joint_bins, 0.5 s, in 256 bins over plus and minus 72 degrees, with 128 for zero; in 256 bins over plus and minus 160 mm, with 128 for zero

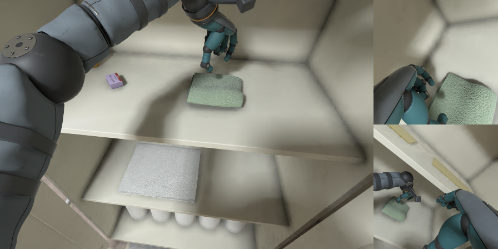R joints 169 16 -87 76 107 -109 62, 291 -36 1314, 32 -8 -94, 94 -6 33, 96, tips 15 -12 123, 21 106 124, 4 106 125, -13 107 122, -28 104 102. L joints 109 8 -88 47 97 -69 6, 596 -11 1025, 0 0 -100, -83 56 0, 39, tips 15 -10 115, 15 -84 117, 6 -43 75, -10 -41 66, -21 -39 60. Torso joints 619. Camera 135 10 1263, 70 9 -71, 13 -99 0

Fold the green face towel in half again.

128 128 128 128 128 128 128 255 128 128 128 128 128 128 128 128 128 128 128 128 128 128 128 127 128 129 127 129 127 124 111 129 129 130 128 126 132 128 128 128 128 128 128 128 128 128 128
